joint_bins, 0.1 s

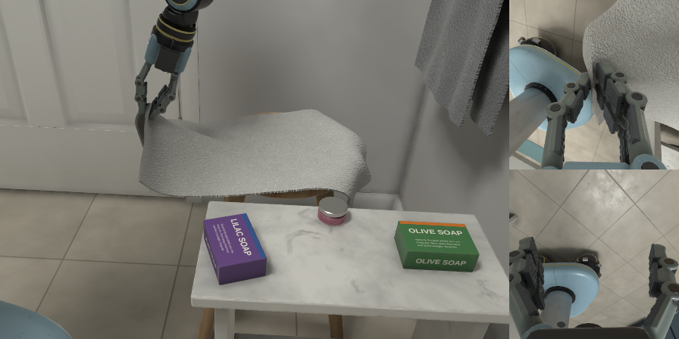R joints 53 0 37 0 -86 0, 628 -242 697, -1 0 -100, 0 -100 0, 104. L joints -54 52 82 79 -47 -63, -58 508 547, -25 -26 -93, 56 75 -36, 4. Torso joints 380. Camera 645 97 955, -60 58 -56, 68 73 4

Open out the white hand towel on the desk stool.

128 128 128 128 128 128 255 127 128 130 132 119 126 0 128
